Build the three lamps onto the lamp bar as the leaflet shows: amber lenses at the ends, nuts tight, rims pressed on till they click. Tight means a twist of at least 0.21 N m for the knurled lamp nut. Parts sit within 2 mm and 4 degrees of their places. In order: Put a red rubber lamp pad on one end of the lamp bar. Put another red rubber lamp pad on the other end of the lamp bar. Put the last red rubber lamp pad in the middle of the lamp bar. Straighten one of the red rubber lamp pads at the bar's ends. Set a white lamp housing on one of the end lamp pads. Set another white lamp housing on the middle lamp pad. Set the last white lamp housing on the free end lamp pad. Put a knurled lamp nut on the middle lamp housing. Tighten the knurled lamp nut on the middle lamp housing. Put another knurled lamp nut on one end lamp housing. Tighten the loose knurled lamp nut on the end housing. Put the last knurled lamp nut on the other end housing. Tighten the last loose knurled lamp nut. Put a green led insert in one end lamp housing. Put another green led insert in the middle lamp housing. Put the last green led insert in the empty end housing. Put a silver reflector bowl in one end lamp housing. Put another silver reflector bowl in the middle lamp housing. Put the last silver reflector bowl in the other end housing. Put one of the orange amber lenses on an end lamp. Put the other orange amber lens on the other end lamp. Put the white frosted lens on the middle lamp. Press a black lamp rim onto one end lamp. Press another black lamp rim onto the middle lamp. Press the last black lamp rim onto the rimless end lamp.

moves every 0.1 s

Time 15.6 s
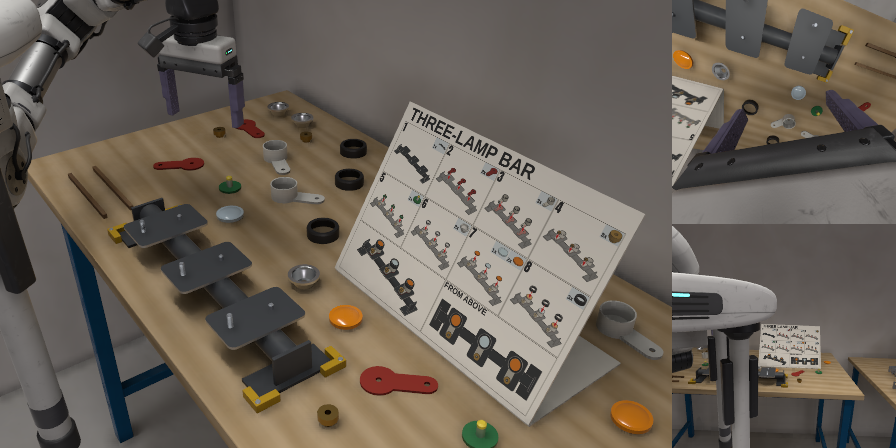C533 R448616509500600500409500541110e382590561

hold
R500498500
R500492500e500492500
R500484500e500484500
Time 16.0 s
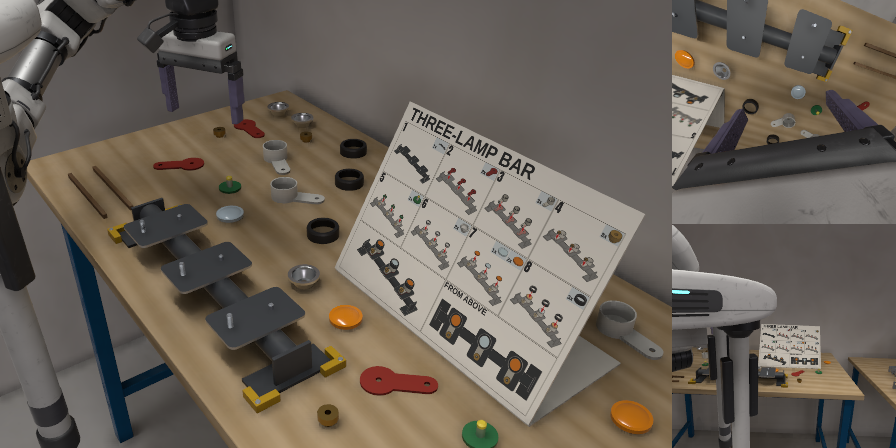C533 R448613509500600500409500541110e382588561

R500478500e500479500
R500475500e500477499
R500476500e500477499
R500479500e500479500
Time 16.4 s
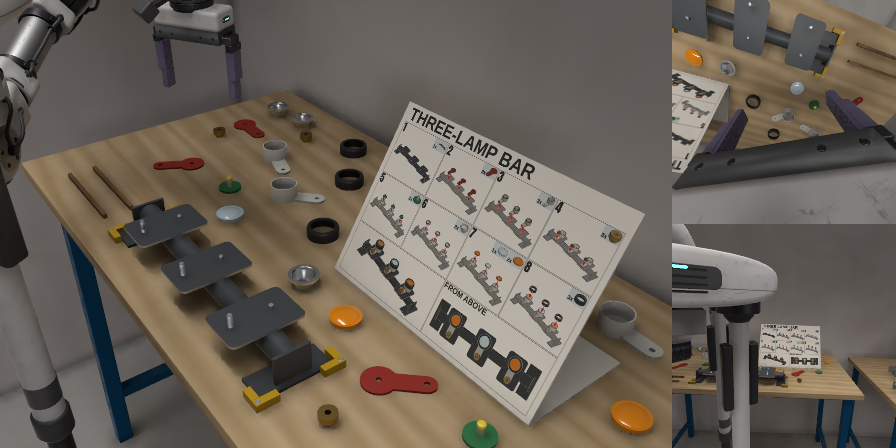C533 R448603509500600500409500541110e382579561

R500480500e500480500
R500481500e500481500
R500482500e500482500
R500482500e500482500
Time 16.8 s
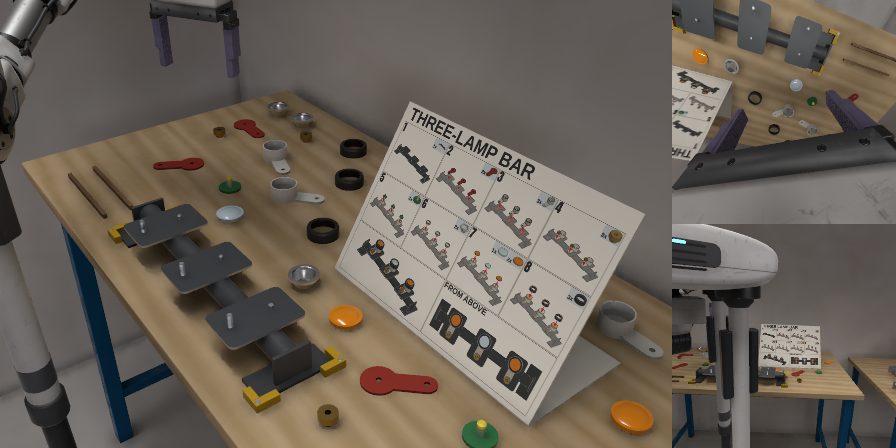C533 R448595510500600500409500541110e382570561

R500483500e500482501
R500487500e500484502
Re500491501
R500499500
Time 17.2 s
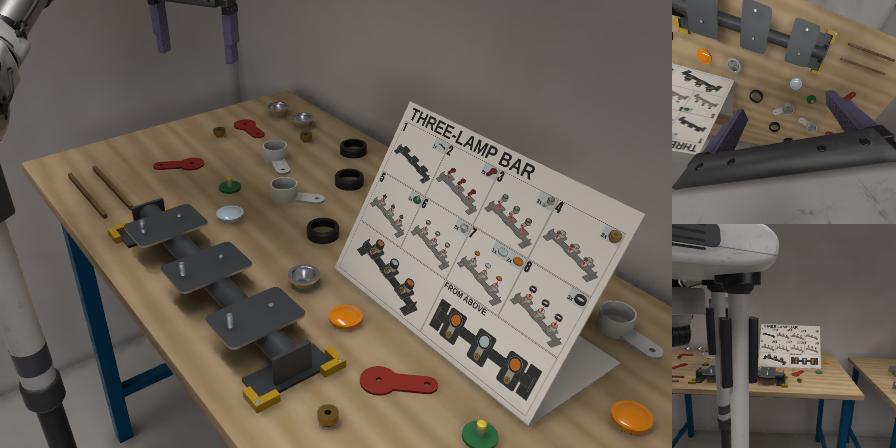C533 R448590509500600500409500541110e382564561

hold
hold
hold
B500500499
B501502493
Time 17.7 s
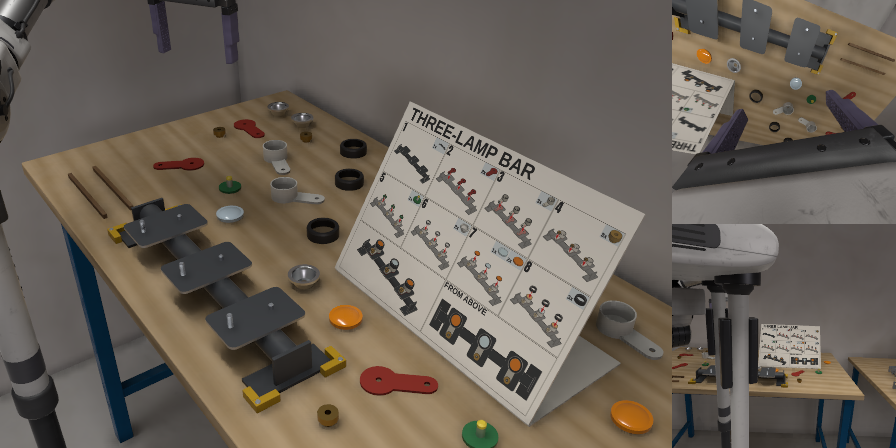C533 R448590509500600500409500541110e382564561

B502505480
B503508466
B504510453
B505512443
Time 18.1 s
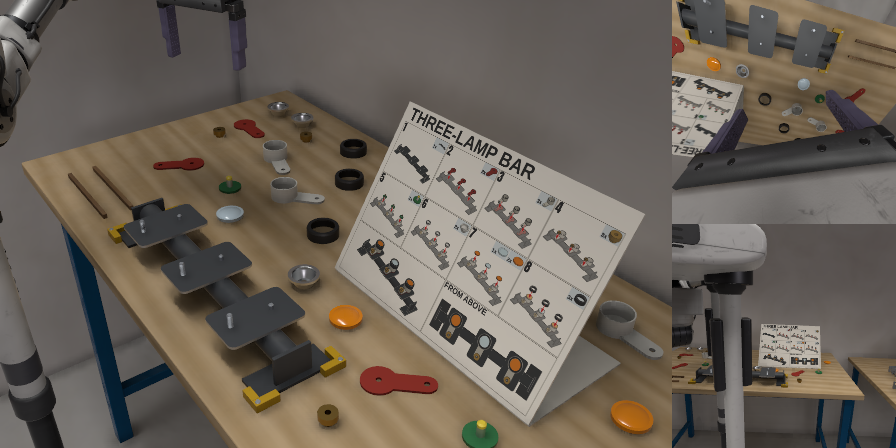C533 R455590500500600500414500551110e397564558

B505514435
B506516431
B506516430
B506515432
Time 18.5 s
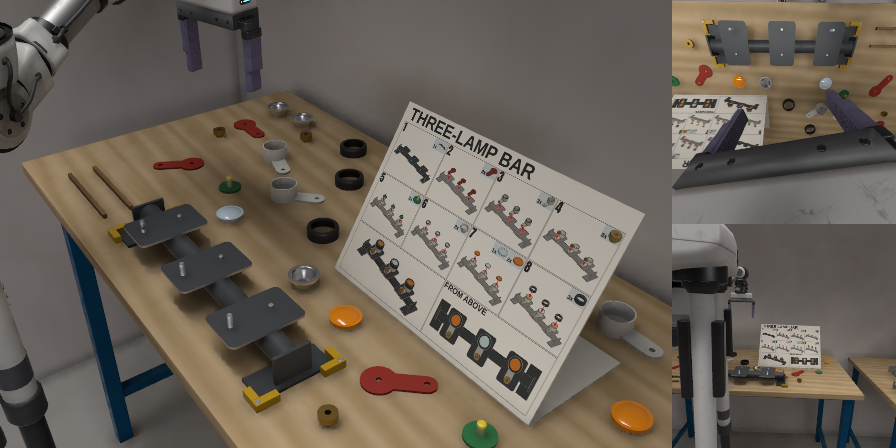C533 R462590483500600500425500566110e414564552

B506514436
B505512444
B504510454
B502507467
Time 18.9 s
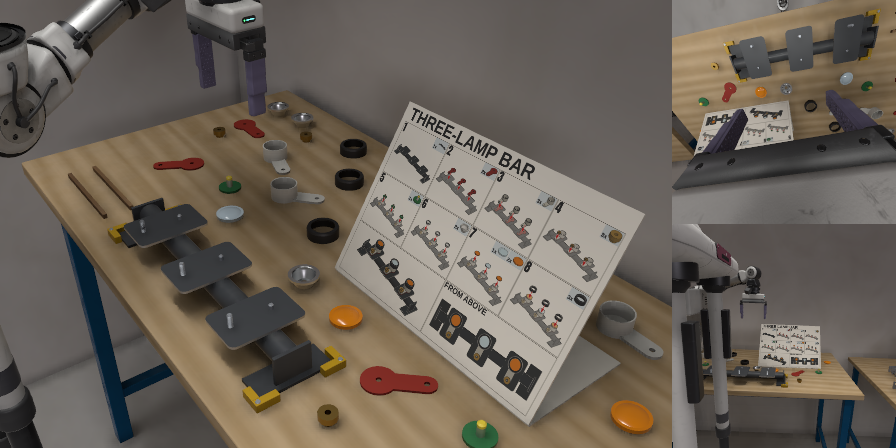C533 R467590466500600500437500578110e431564543

B501504481
hold
hold
hold
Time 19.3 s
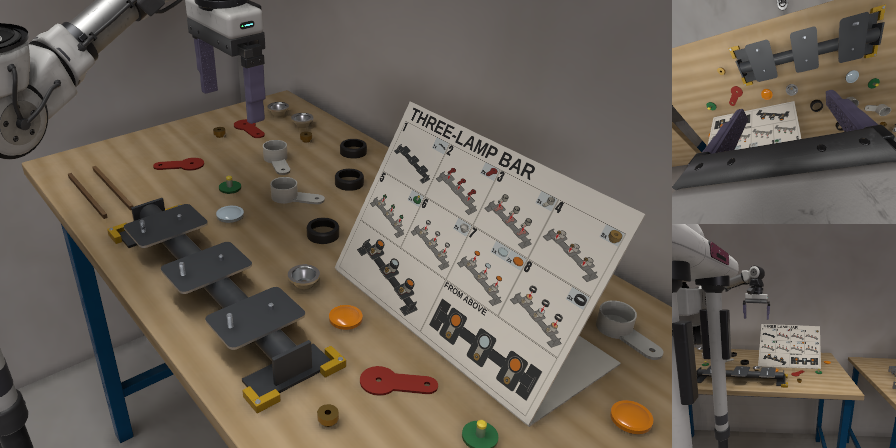C533 R467590463500600500440500580110e434564540

hold
R505506496500497500460
R511513493500493500460
R517519489500488500460
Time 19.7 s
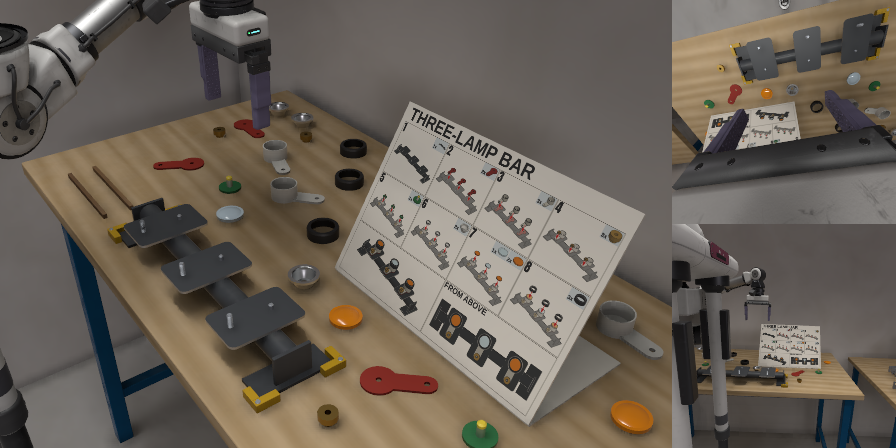C533 R470593461500600500436500577100e435564540

R521523486500483500460
R525528483500477500464
R527533480500471500500
R529534479500467500500
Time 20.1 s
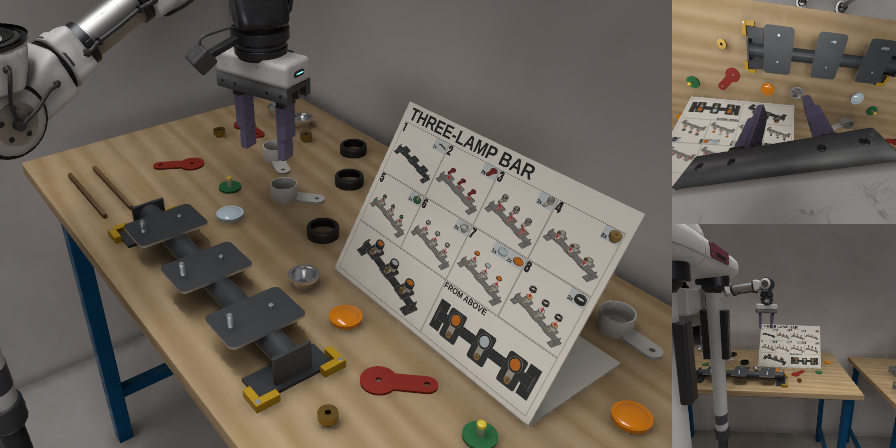C533 R482607453499600501411499546050e443562532

R530534480500464499500e521508482
R529533480499463499500e524517483
R528532480499462499500e522514481
R528531481500462499500
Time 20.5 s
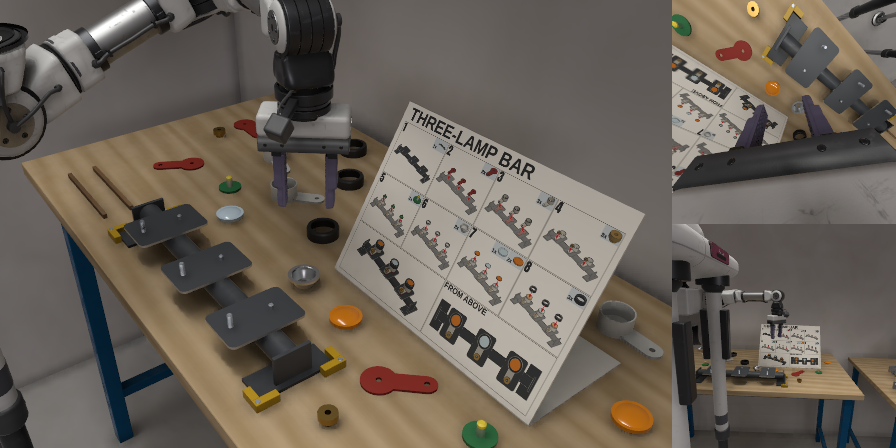C533 R493619446499600500400499499050e451567526

R527531481500463499500
R527531481500463500500
R527531481500462500500
R528532481500462499500
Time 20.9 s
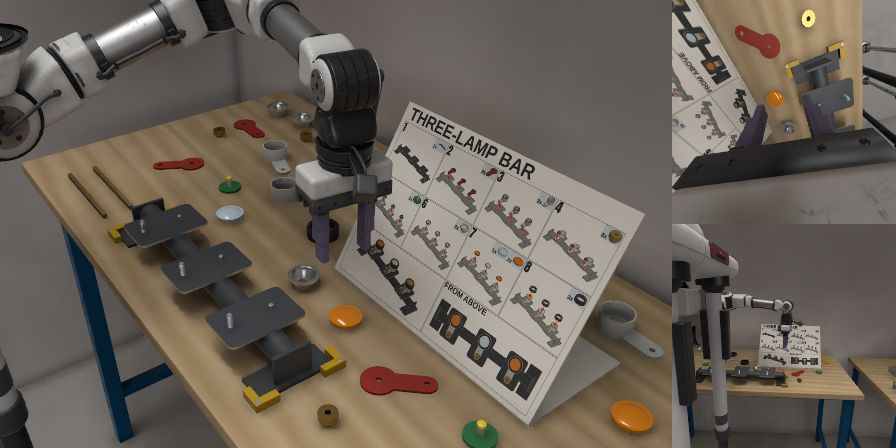C533 R506635437499600501420500440050e461571512

R528533481500463499500
R529534480499464499500
R528534480499466499500
R525533483500471499500
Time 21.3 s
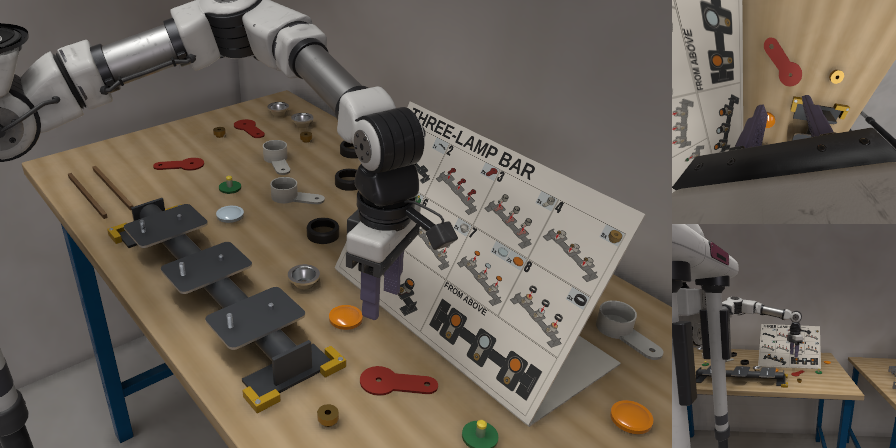C533 R517648430499600500456500410050e466576503

R521531486500477500500
R515529489500482500500
R510525493500487499500
R505519496500491499500
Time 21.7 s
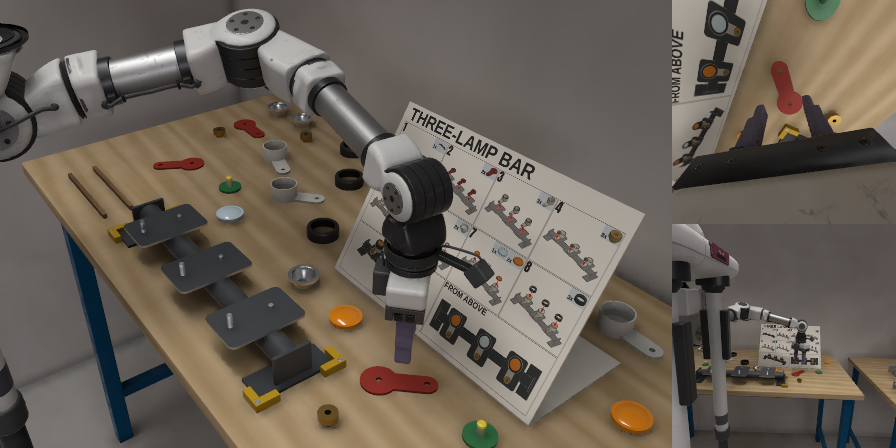C533 R524660425499600500483500402050e470584495

R502514498500494499500
R501507499
hold
hold
hold
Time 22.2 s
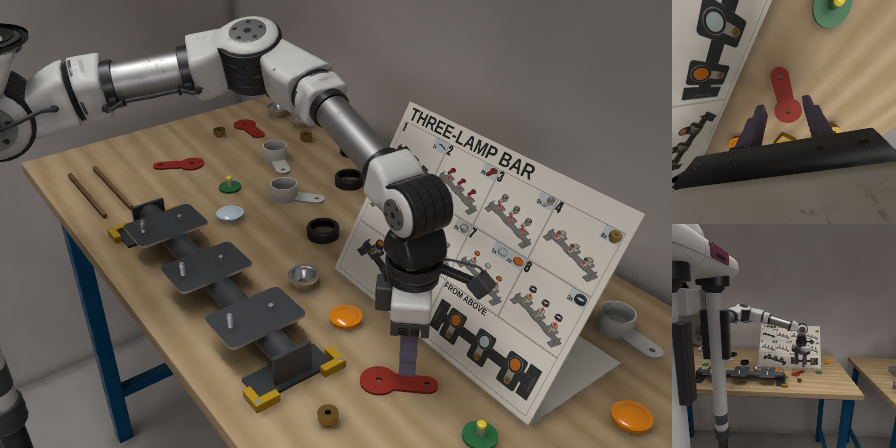C533 R525664425500600500488501401050e471585494

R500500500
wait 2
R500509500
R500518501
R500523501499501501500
